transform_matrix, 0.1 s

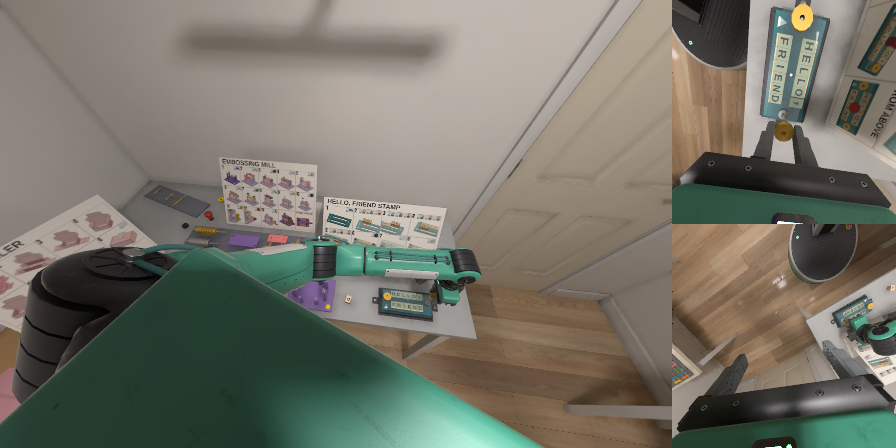R 406 -412 494, 0 0 -100, 0 100 0, 110. L 513 -119 101, -1 0 -100, 93 36 -1, 26. Base. Head 29 52. Camera 121 33 827, 54 30 -78, 48 -88 0
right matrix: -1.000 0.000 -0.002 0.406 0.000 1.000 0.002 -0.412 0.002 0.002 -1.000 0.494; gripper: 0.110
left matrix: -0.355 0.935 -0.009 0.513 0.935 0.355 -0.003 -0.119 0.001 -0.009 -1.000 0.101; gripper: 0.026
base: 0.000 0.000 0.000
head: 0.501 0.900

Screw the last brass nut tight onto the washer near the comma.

right matrix: -1.000 0.000 -0.002 0.406 0.000 1.000 0.001 -0.413 0.002 0.001 -1.000 0.494
left matrix: -0.355 0.935 -0.009 0.512 0.935 0.355 -0.003 -0.117 0.001 -0.009 -1.000 0.101; gripper: 0.000
